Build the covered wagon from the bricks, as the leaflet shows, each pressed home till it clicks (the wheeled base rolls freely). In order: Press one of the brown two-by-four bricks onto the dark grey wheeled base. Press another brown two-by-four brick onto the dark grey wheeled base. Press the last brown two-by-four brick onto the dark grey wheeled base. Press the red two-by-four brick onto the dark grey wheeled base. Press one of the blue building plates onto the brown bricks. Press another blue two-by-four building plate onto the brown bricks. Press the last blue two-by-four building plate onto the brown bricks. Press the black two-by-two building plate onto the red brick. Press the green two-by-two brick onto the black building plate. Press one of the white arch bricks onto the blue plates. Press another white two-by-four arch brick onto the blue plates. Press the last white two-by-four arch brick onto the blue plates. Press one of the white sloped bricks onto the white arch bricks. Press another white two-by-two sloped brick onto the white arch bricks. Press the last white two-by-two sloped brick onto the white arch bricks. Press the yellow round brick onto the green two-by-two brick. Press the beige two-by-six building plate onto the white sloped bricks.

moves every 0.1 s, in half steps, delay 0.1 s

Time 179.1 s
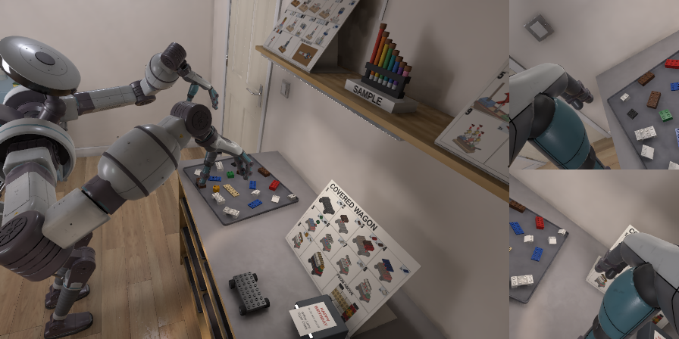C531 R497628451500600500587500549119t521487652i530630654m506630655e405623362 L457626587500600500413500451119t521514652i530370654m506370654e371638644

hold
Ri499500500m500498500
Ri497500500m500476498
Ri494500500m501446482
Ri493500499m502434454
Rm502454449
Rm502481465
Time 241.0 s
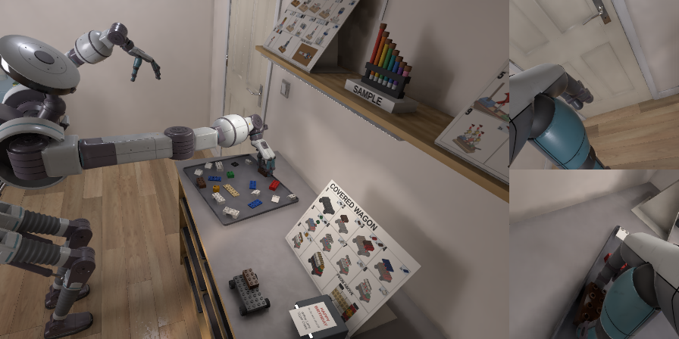C531 R541702584500600500564500423034t521520653i522594655m509554589e446639519 L366627675500600500423500437119t521514652i530370654m506370654e247630667

Ri500501500
Ri500501500
R500498500
R500496500m500500501
R500494500t500501500
R500494500m500500502
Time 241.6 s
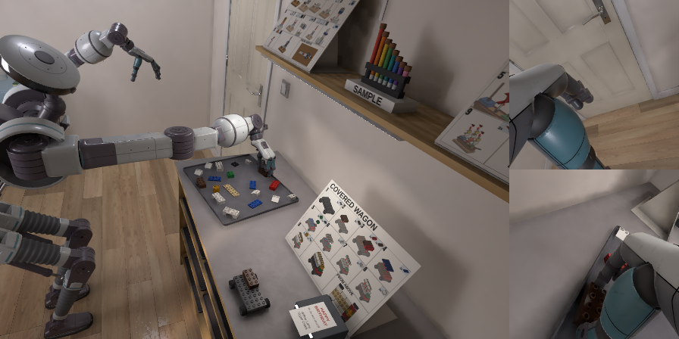C531 R541702584500600500564500423037t522518653i521596654m509554591e446639519 L366627675500600500423500437119t521514652i530370654m506370654e247630667

Rt500505500i500496500
Rt500505500
Rt500502500i500499500
Rt501512498i502488498m500500498
Rt501522496i503478496m500499496
Rt502528494i504472494
Rm500500496
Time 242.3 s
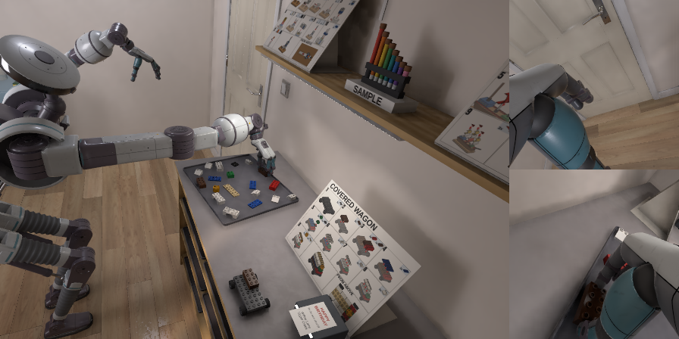C531 R541701584500600500564500423032t522522653i522594654m509554590e447639519 L366627675500600500423500437119t521514652i530370654m506370654e247630667

R500496500t502529494i504472494m500500496
R500490500m500500496
R500478500m500500496
R499468498
R498458494i504472494m500500496
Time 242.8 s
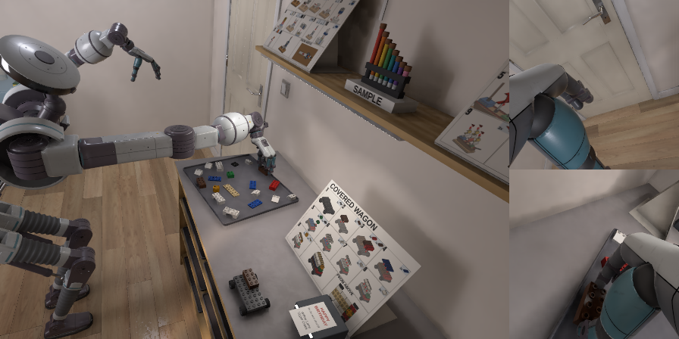C531 R541698584500600500564500423032t522522653i522594654m509554584e447638519 L366627675500600500423500437119t521514652i530370654m506370654e247630667

R498450490
R496446472500502500500
R490450448m500501498
R487466424501504502500e541470391
R487480407e539476379
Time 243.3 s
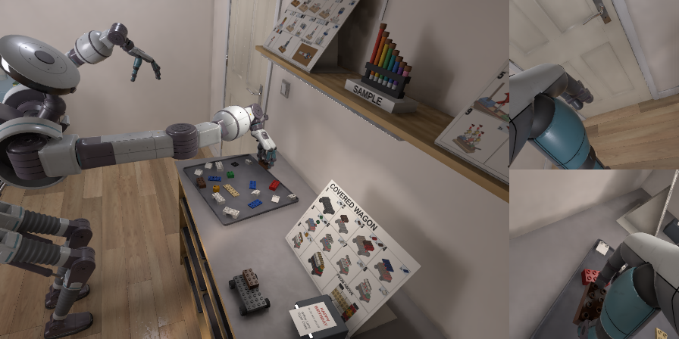C531 R539685576501600500563499422032t522522653i521594654m509554580e452631508 L366627675500600500423500437119t521514652i530370654m506370654e247630667

R484492397501504502500e535486374
R481498396501504502500e527494377
R482500394500504504500e519498382
R486500392500504504500e510498390
R486500392499506503500e503498392
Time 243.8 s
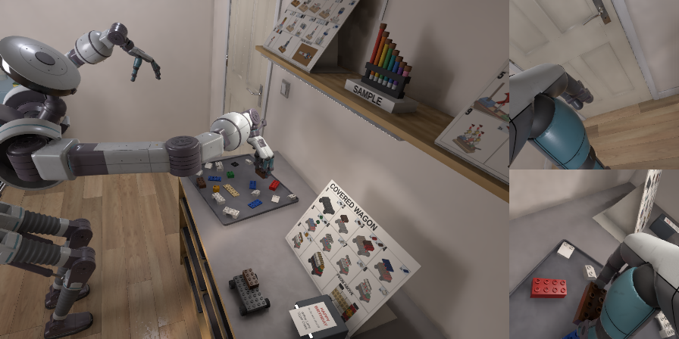C531 R535683549501600500560499420032t521522653i521594654m509555579e460627474 L366627675500600500423500437119t521514652i530370654m506370654e247630667

R483496395501506502500e501498397
R480504394499506503500e495502400
R482504394499506503500e491502401 Le503502501
R485496395499506503500e486498403
R481500392500506504500e481504403
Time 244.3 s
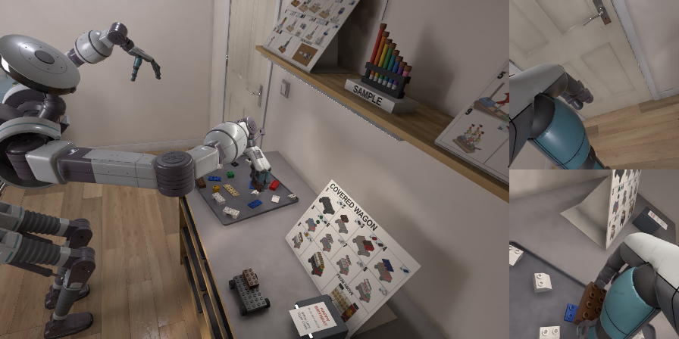C531 R530683521501600500556500417032t521522653i521594654m509555579e459626446 L366627675500600500423500437119t521514652i530370654m506370654e247629667

R485490395501506502500e479498408
R481494392499506503500e475500409
R481502392499506503500e471506409 Le500502500
R485496395501506502500e465502411
R482500394501506502500e462504414
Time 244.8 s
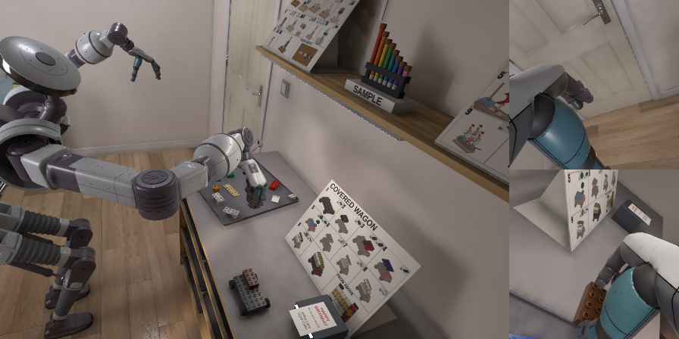C531 R526682493501600501552500414032t521522653i521594654m509555579e453627420 L367627675500600500423500437119t521514652i530370654m506370654e247631667

R482504394498506501500e461506416 Le503504501
R485504395498506501500e458508420
R489500395499506503500e455508423
R490494397500506500500 Le500498500
R486498399500506500500
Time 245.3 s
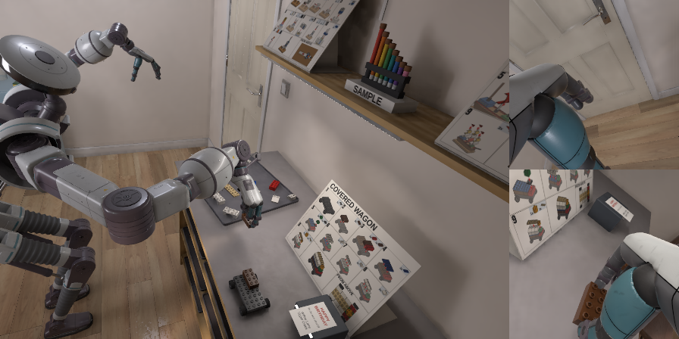C531 R522682464500600500547500412032t521522653i521594654m509555579e442629398 L367626675500600500423500437119t521514652i530370654m506370654e247630667

R488500398500506500500
R491496399500504500500e449502438
R492500396499504503500
R491498395498504501500
R490498393500504500500
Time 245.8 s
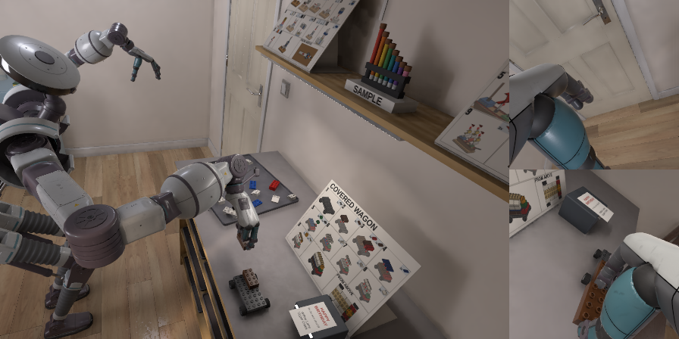C531 R519682437500600501543501410032t521522653i521594654m509555579e428631380 L366627675500600500423500437119t521514652i530370654m506370654e247630667

R489498395500504500500
R491502405500504500500
R494510419
R497524439498502501500
R500538460
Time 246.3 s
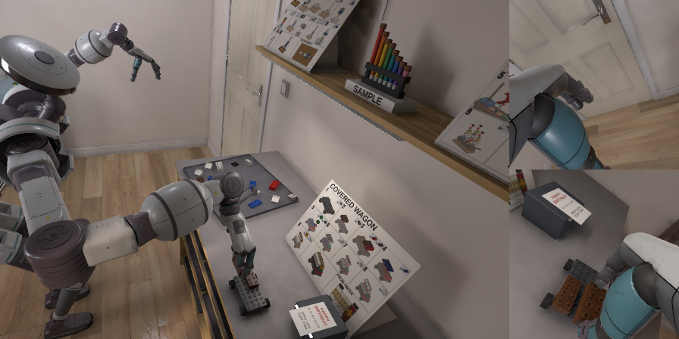C531 R516683412500600501541501409032t521522653i521594654m509555579e414635368 L366627674500600500423500437119t521514652i530370654m506370654e247630667

R501544480
R502538493499502498500
R501526497
R502514499
R502506499
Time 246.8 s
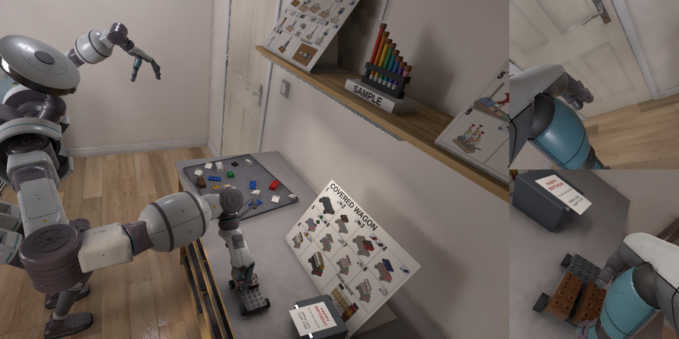C531 R517692407500600500539500408032t521522653i521594654m509555579e412636366 L366627675500600500423500437119t521514652i530370654m506370654e247630667

hold
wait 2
R501500502
R505502502500498500500
R508502504
R508502504
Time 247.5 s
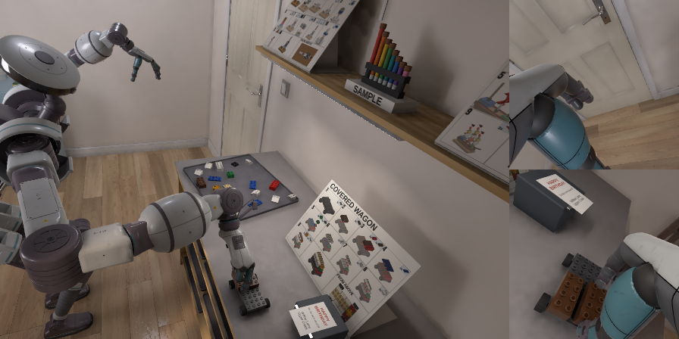C531 R517693408500600500540500408032t521522653i521594654m509555579e412636366 L366627675500600500423500437119t521514652i530370654m506370654e247630667

R508502504
R505502502499500498500
R503502501
R502504499
hold
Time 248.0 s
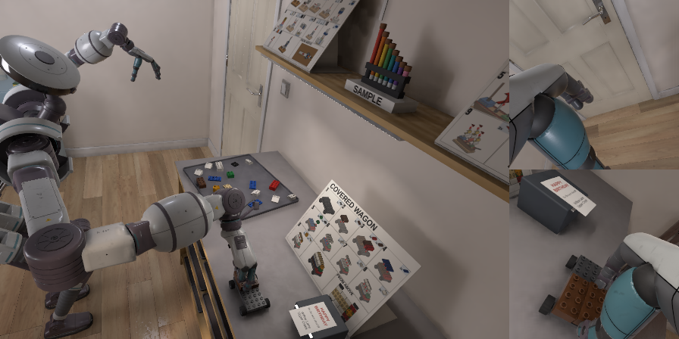C531 R519693408501600500540499408032t521522653i521594654m509555579e413636367 L366627675500600500423500437119t521514652i530370654m506370654e247630667

R500504500
hold
R500504500
R500506500
R501506502
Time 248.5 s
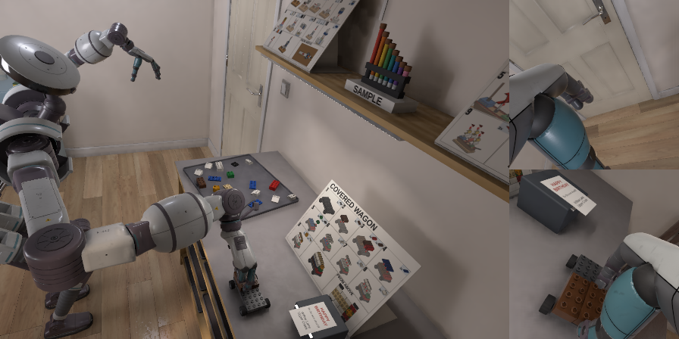C531 R519694408501600500540499408032t521522653i521594654m509555579e413636367 L366627675500600500423500437119t521514652i530370654m506370654e247630667

R500500500
hold
hold
hold
hold
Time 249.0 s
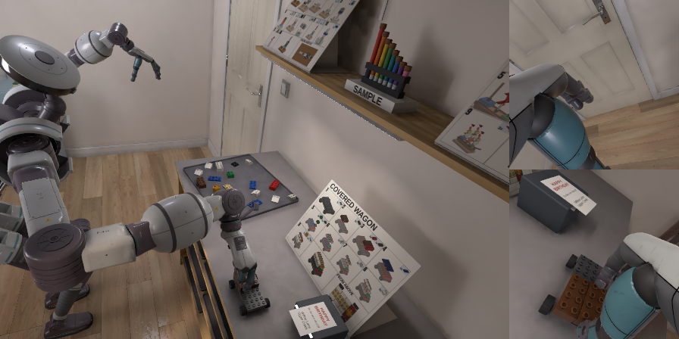C531 R519694408501600500540499408032t521522653i521594654m509555579e413636367 L366627675500600500423500437119t521514652i530370654m506370654e247630667

hold
hold
R501500502
R501506502
R500510500
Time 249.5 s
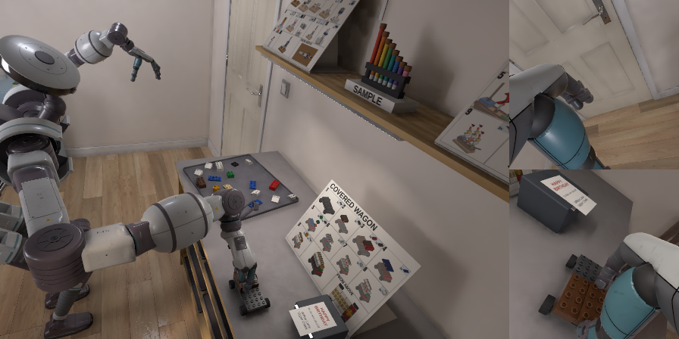C531 R519694408501600500540500408032t521522653i521594654m509555579e413636367 L366627675500600500423500437119t521514652i530370654m506370654e247630667

R500516500
R500520500
R500524500
R501528497
R501530497
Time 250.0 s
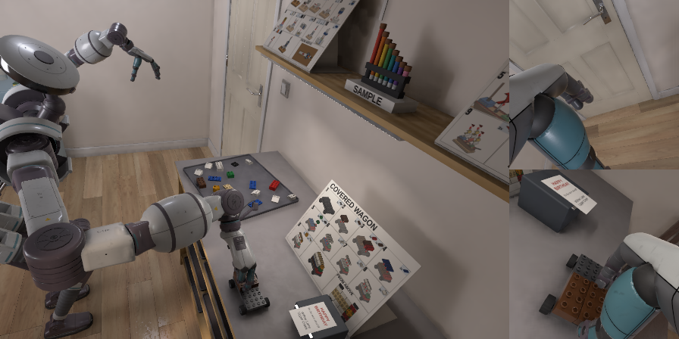C531 R519695409501600500540499408032t521522653i521594654m509555579e413636367 L366627675500600500423500437119t521514652i530370654m506370654e247630667

R501528497
R502530499
R501532497
R501534497
hold
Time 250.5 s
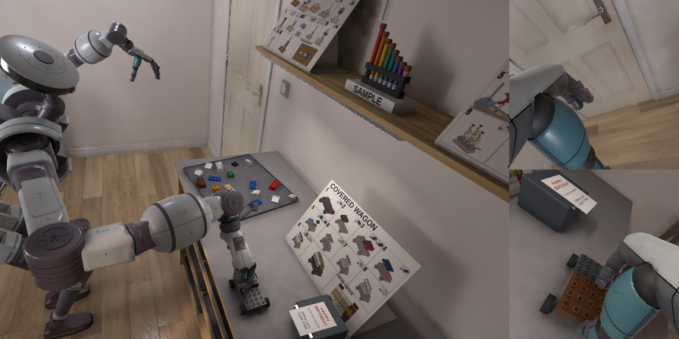C531 R519695409502600499540498408032t521522653i521594654m509555579e413636367 L366627675500600500423500437119t521514652i530370654m506370654e247630667

hold
R503536497
hold
hold
R501536497
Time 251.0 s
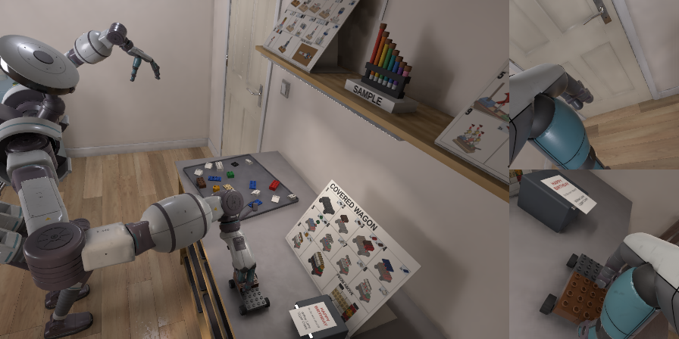C531 R519695409502600499540498408032t521522653i521594654m509555579e413637367 L365627675500600500423500437119t521514652i530370654m506370654e247630667

hold
hold
hold
R503540497
R503544497
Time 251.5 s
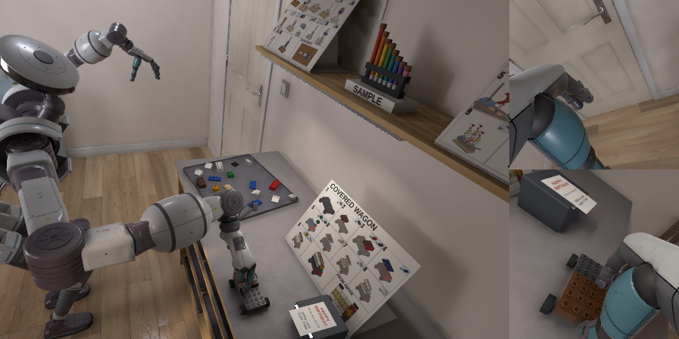C531 R519695409502600499540498408032t521522653i521594654m509555579e413637367 L365627675500600500423500437119t521514652i530370654m506370654e247630667

R501546497
hold
R502548495
hold
hold
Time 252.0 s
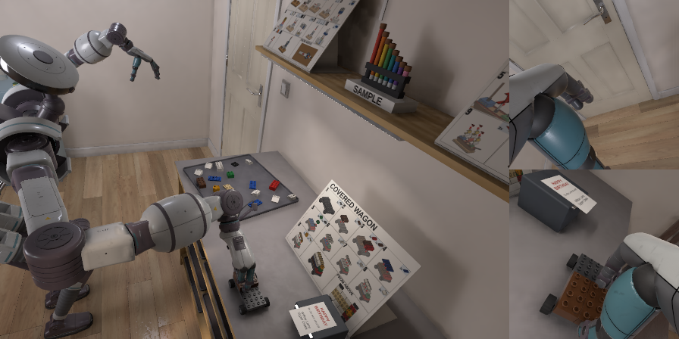C531 R519695409503600499540498408032t521522653i522594654m509555579e413637367 L365627675500600500423500437119t521514652i530370654m506370654e247630667

hold
R503550497
hold
hold
hold
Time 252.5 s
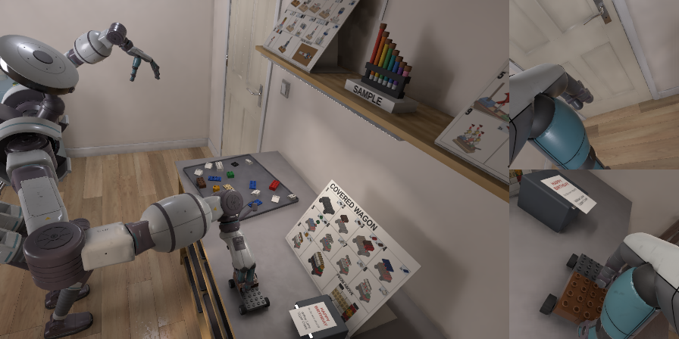C531 R519695409503600499540498408032t521522653i522594654m509555579e414637367 L365627675500600500423500437119t521514652i530370654m506370654e247630667

R505518496501500504500
R502522495502498506500
R500516496
R497504499
R499498498
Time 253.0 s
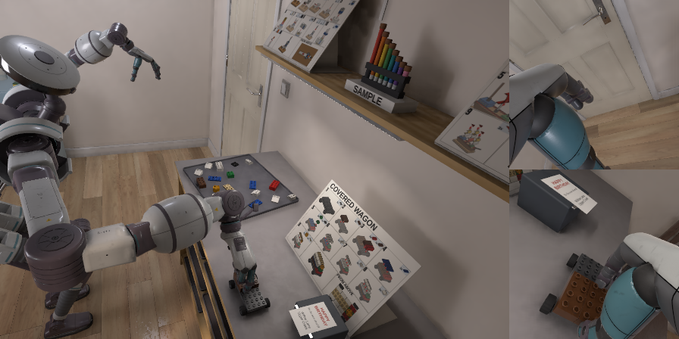C531 R519695408501600499540499408032t521522653i522594654m509555579e413637367 L366626675500600500423500437119t521514652i530370654m506370654e247630667

R501494497
hold
R500496500
hold
hold
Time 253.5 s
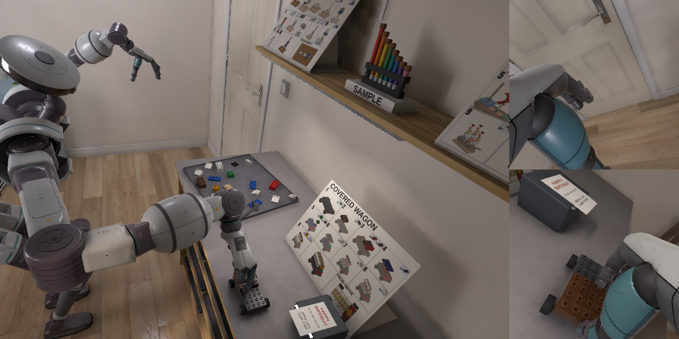C531 R519694408500600500541500409032t521522653i521594654m509555579e413636367 L366626675500600500423500437119t521514652i530370654m506370654e247630667

Rt501523496i503477496m500501500
Rt500509499i501491499
Rt500499500i500501500m500499500
Rm500499500
hold
Rt501500500i500501500
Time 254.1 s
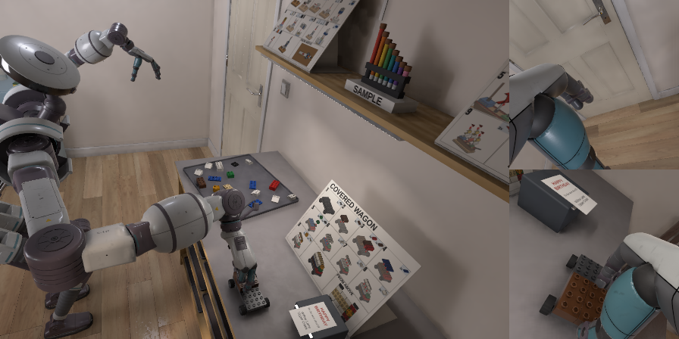C531 R519694408500600500541500409035t521520653i521596654m509554579e413636367 L366626675500600500423500437119t521514652i530370654m506370654e247630667

Rt500498500i500502500
Rt500493500i500506500m500500503
Rt500489500i500510500m500500507
Rt500492500i500507500m500500510
Rt500497500i500502500
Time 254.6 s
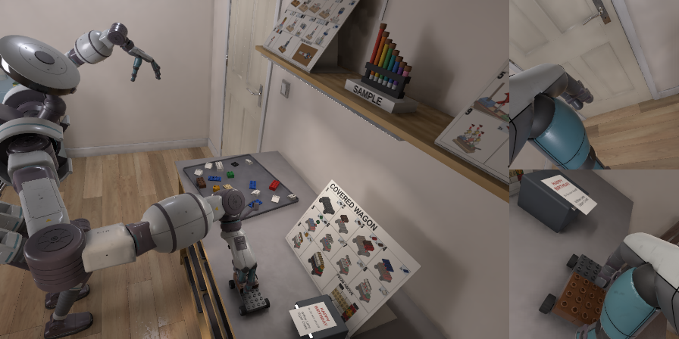C531 R519694408500600500541500409045t521513653i521603654m509554582e413636367 L366626675500600500423500437119t521514652i530370654m506370654e247630667

Rm500500506
Rt500501500
Rm500500503
hold
hold
R500494500
